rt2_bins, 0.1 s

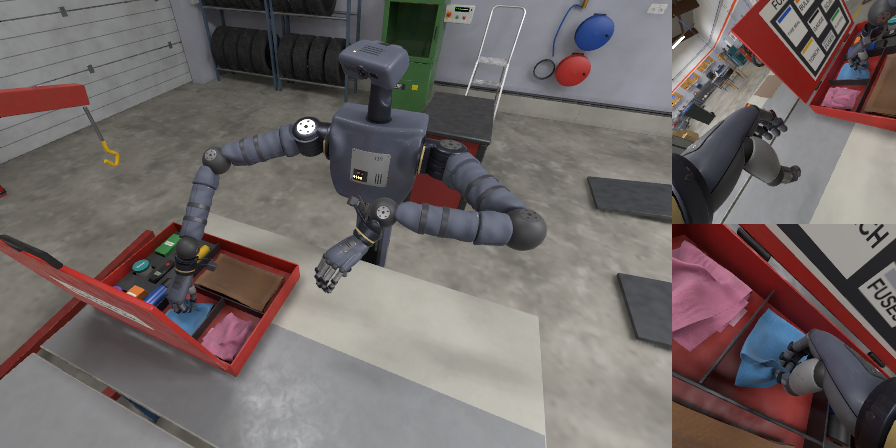R 549 -495 30, -9 0 -100, 99 -6 -9, 1, tips 16 42 123, 21 57 125, 4 59 125, -13 55 122, -27 56 110. L 479 4 317, 14 -11 -98, -77 62 -18, 59, tips 15 -10 124, 21 -84 125, 4 -84 125, -13 -85 122, -28 -87 109. Base. Camera 972 177 982, -70 -24 -67, -33 95 1

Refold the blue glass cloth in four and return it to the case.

0 129 128 128 128 128 128 255 128 128 128 128 128 128 128 128 128 128 128 128 128 128 128 128 128 128 128 128 128 97 128 128 128 128 128 128 128 128 128 128 128 128 128 128 128 128 128 128
